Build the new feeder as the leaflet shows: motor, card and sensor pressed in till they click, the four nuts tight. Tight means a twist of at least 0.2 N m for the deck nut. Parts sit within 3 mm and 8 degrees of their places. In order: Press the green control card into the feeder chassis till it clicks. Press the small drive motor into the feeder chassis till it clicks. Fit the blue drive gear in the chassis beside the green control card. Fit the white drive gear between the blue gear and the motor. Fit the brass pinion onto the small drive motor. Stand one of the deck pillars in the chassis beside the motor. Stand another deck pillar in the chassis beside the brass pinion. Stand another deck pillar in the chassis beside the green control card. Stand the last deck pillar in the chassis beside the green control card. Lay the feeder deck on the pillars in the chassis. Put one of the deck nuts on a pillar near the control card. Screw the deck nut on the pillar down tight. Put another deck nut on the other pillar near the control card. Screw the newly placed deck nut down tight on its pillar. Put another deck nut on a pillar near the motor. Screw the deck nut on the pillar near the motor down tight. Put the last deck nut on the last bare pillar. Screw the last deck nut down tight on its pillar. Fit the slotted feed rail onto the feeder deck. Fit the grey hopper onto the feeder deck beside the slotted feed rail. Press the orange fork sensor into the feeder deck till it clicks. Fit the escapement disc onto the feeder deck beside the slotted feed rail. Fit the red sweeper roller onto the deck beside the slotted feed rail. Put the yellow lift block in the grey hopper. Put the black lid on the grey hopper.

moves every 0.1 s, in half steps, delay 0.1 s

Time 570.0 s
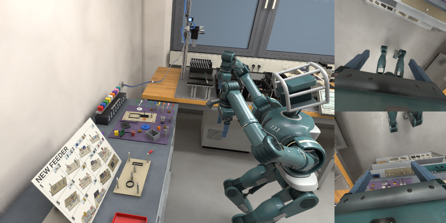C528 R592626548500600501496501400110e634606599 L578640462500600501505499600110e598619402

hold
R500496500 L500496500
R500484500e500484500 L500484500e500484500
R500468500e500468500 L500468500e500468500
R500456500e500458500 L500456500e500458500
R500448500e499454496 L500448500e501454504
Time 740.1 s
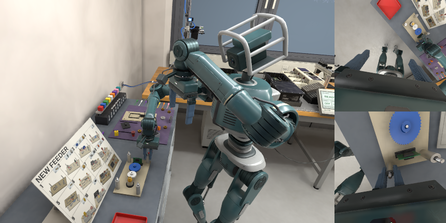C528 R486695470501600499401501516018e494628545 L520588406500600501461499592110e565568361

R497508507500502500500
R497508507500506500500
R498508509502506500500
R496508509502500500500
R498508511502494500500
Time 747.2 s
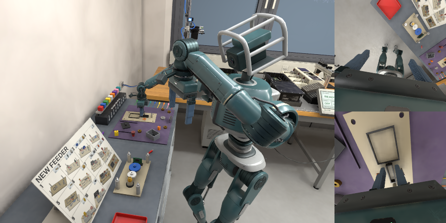C528 R464698592501600499509501600027e529604589 L520588406500600501461499592110e565568361

R500510500
R500506500
hold
hold
R500500500500502500473
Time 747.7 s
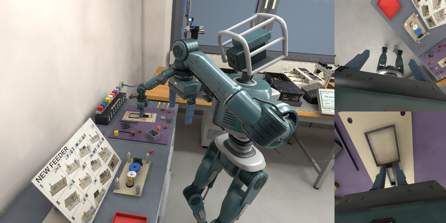C528 R464701592500600499509501600027e528605588 L520588406500600501461499592110e565568361

hold
hold
hold
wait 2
R500490500
R500476500500500500500
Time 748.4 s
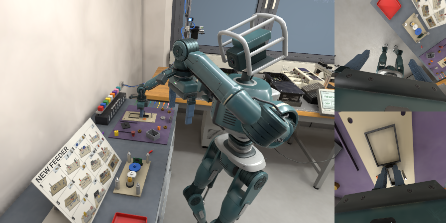C528 R464701592501600499510501600019e528605588 L520588406500600501461499592110e565568361

R500450498500498502500
R500432492500496502500
R502426471498486502500
R507434450498476500500
R510454439500468500500
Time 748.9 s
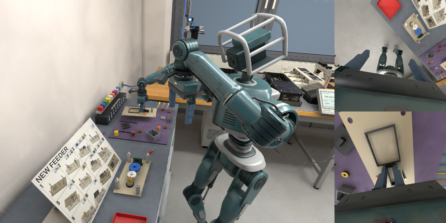C528 R465686587500600499502501600019e533599591 L520588406500600501461499592110e565568361

R512474435500464500500
R511488433500464500500
R512492435500466500500
R514492434498466500500
R512490435498464500500
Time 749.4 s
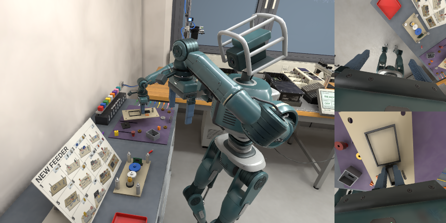C528 R468681570501600499470501595019e535597591 L520588406500600501461499592110e565568361

R511490433500464500500
R513490430500466500500
R513490430500466500500
R513492428498464500500
R511492422498464500500
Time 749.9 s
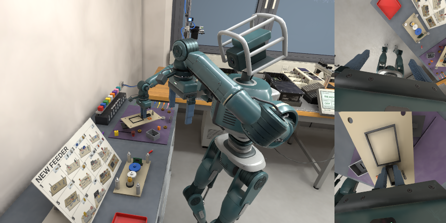C528 R471680553501600500443501582019e532599590 L520588406500600501461499592110e565568361

R510492417498464500500
R509492411500466500500
R508490407500466500500
R506492403498468500500
R503492400498470500500e443538456
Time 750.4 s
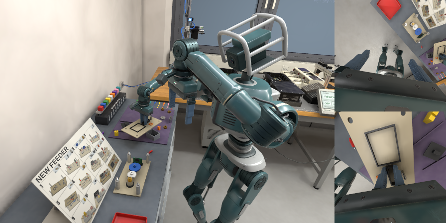C528 R475678527501600500417501556019e523607586 L520588406500600501461499592110e565568361

R501494402500474500500
R499492402498476500500
R499496402498480500500
R495496401498482500500
R495498401498484500500
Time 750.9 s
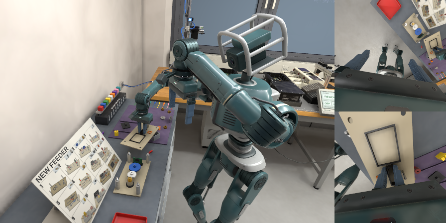C528 R475677501501600500407501536019e508617572 L520588406500600501461499592110e565568361

R493496403498488500500
R493496403500490500500
R493496402500488500500
R493498402498488500500
R495500403498490500500
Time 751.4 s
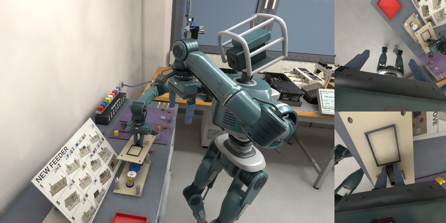C528 R473677474502600500403502524019e495625549 L520588406500600501461499592110e565568361

R495498409498490502500
R494498418498492502500
R493498434498494500500
R496500448500494500500
R495504466
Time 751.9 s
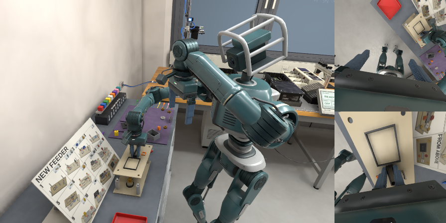C528 R471678453502600500401502517019e490627528 L520589406500600501461499592110e565568361

R495510483498498500500
R495510495
R498508498
R498502498
hold
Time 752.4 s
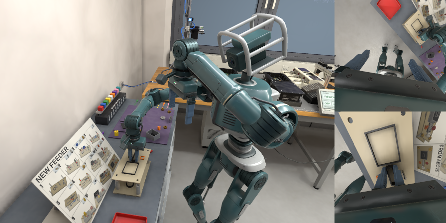C528 R470681449502600499401502515019e490628523 L520588406500600501461499592110e565568361

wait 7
R500498500
R500502500
R500504500502500500500
R502504500
R500502500
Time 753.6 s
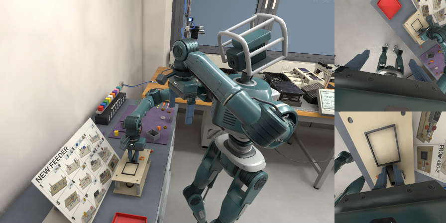C528 R470681449502600500401502515019e490628522 L520588406500600501461499592110e565568361

R500502500
R500502500
R502502500
R502502500
R502504500
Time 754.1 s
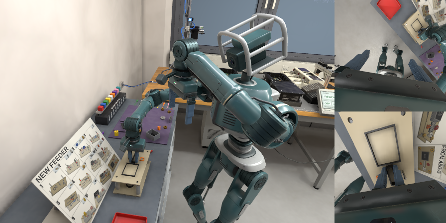C528 R470683449502600500401502515019e490629522 L520589406500600501461499592110e565568361

R500504500
R500502500
R500502502
R500506502500500502500
R500508500
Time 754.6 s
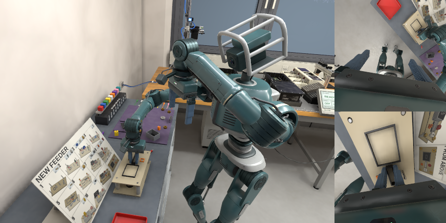C528 R470684449502600500401502515019e490629522 L520589406500600501461499592110e565568361

R500506500
R500506500
R500508500
R500508498
R500508498
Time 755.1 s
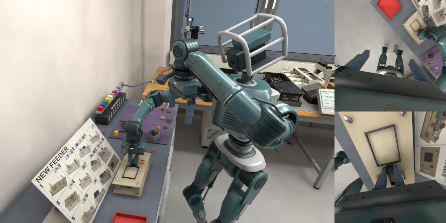C528 R470687449501600501401501515019e491630522 L520588406500600501461499592110e565568361

R500498500
hold
hold
hold
hold
